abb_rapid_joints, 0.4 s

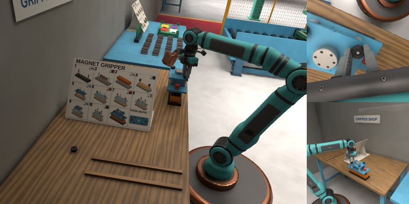R joints 36 -25 115 0 91 -64, 327 -197 168, -1 0 -100, -46 89 1, 24. Base. Camera 623 1075 745, -9 -85 -52, -99 4 11
MoveAbsJ [36.2,-25.4,115.4,-0.4,90.7,-63.6], vmax, fine, tool0;
g_MoveTo 24.3;
Set_base [0.0,0.0,0.0];

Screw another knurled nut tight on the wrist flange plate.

MoveAbsJ [36.2,-25.7,115.6,-0.4,89.9,-6.5], vmax, fine, tool0;
g_MoveTo 0.3;
Set_base [0.0,0.2,0.0];
